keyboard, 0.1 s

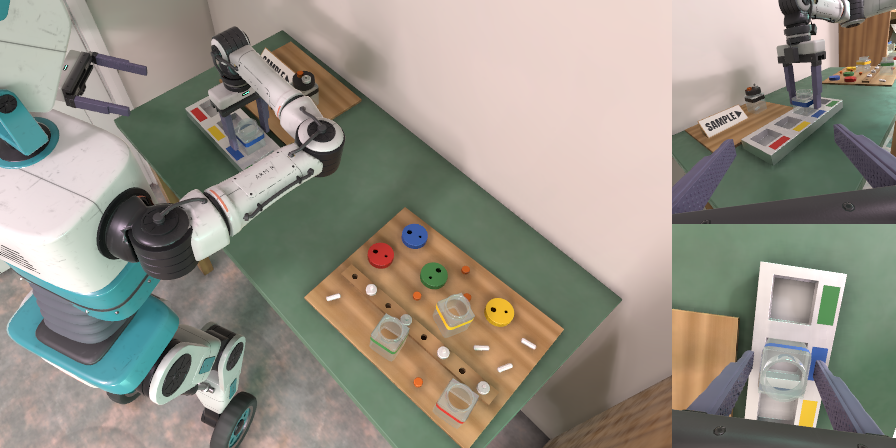R -209 937 849, 0 100 0, -77 0 -63, 78. L -489 878 940, 97 21 -10, -10 0 -100, 128. Base. Camera 996, 0 84 54, 100 0 0

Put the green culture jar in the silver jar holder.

R> r8
